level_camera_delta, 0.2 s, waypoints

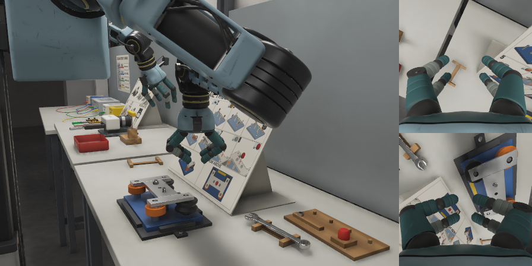R -9 226 789, -1 100 9, -100 0 -5, 20, tips 19 -18 109, 19 18 109, -19 18 109, -19 -18 109. L -126 128 1228, 30 88 36, 77 0 -64, 56, tips 19 36 131, 19 -36 131, -19 -36 131, -19 36 131. Base. Camera 353, 0 19 98, 100 0 0

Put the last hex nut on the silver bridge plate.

R543486471500461500499t500500500i500500500m500500500r500500500 L500500500500500500500t500500500i500500500m500500500r500500500 B500500500
